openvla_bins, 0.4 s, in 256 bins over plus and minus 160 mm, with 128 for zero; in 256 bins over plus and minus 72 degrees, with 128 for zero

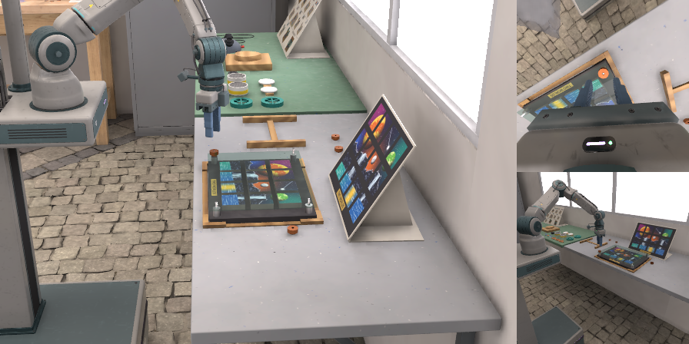R -126 -117 1957, 0 91 41, 35 -39 86, 38. Base. Camera 822, 0 -91 -41

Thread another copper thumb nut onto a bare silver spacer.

127 128 128 128 128 128 89 159 128 126
